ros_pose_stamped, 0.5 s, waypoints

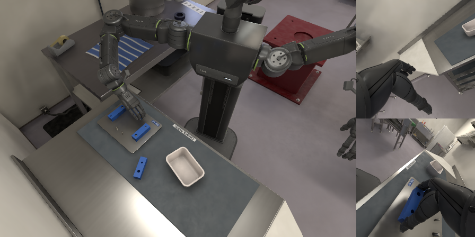R 375 -280 66, -5 1 -100, 26 97 0, 81, tips 12 -10 103, 18 90 104, 3 89 105, -10 86 102, -23 85 87. L 324 465 274, 0 0 -100, -100 0 0, 81, tips 13 10 103, 18 -89 104, 3 -90 105, -11 -90 102, -24 -88 86. Base. Camera 825 150 844, -52 -25 -82, -43 90 0
right_pose: {position: {x: 0.3749, y: -0.2800, z: 0.0655}, orientation: {x: -0.131, y: -0.991, z: -0.001, w: 0.026}}
right_gripper: {position: 0.0806}
right_thumb: {thumb_x: 0.0123, thumb_y: -0.0097, thumb_z: 0.1034}
right_index: {index_x: 0.0179, index_y: 0.0904, index_z: 0.1036}
right_middle: {middle_x: 0.0034, middle_y: 0.0886, middle_z: 0.1051}
right_ring: {ring_x: -0.0102, ring_y: 0.0857, ring_z: 0.1018}
right_little: {little_x: -0.0232, little_y: 0.0853, little_z: 0.0872}
left_pose: {position: {x: 0.3244, y: 0.4650, z: 0.2737}, orientation: {x: 0.707, y: -0.707, z: -0.001, w: 0.001}}
left_gripper: {position: 0.0806}
left_thumb: {thumb_x: 0.0126, thumb_y: 0.0104, thumb_z: 0.1033}
left_index: {index_x: 0.0177, index_y: -0.0891, index_z: 0.1042}
left_middle: {middle_x: 0.0033, middle_y: -0.0896, middle_z: 0.1052}
left_ring: {ring_x: -0.0106, ring_y: -0.0901, ring_z: 0.1021}
left_little: {little_x: -0.0237, little_y: -0.0879, little_z: 0.0857}
base: {forward: 0.0000, left: 0.0000, turn_left: 0.000}

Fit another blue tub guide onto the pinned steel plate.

right_pose: {position: {x: 0.3750, y: -0.2770, z: 0.0634}, orientation: {x: -0.131, y: -0.991, z: -0.008, w: 0.031}}
right_gripper: {position: 0.0713}
right_thumb: {thumb_x: 0.0125, thumb_y: 0.0072, thumb_z: 0.1066}
right_index: {index_x: 0.0172, index_y: 0.0768, index_z: 0.1070}
right_middle: {middle_x: 0.0033, middle_y: 0.0836, middle_z: 0.1054}
right_ring: {ring_x: -0.0102, ring_y: 0.0859, ring_z: 0.1017}
right_little: {little_x: -0.0232, little_y: 0.0848, little_z: 0.0869}
left_pose: {position: {x: 0.3245, y: 0.4650, z: 0.2737}, orientation: {x: 0.707, y: -0.707, z: 0.000, w: 0.000}}
